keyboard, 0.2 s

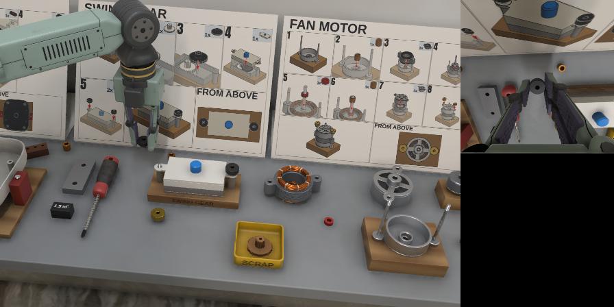R -147 616 818, 0 100 0, 99 0 -13, 24. Camera 686, 3 62 78, 100 -5 0

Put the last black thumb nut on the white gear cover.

> d10 r21 s19 q24 x5
